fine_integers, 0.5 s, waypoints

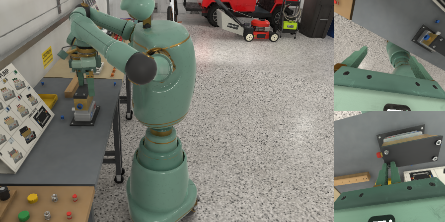R 396 -42 1007, 1 0 -100, 17 98 0, 9. L 350 271 1122, 0 0 -100, 5 -100 0, 110. Base. Camera 331 1276 1567, -24 -84 -49, -97 25 4
39569,-4186,100675,2722,31213,-55,897,34982,27095,112216,31386,842,24,11000,0,0,0

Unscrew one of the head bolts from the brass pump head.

39621,-4162,100690,-7747,30429,-73,636,35003,27113,112194,31386,841,25,11000,-7,-9,-3
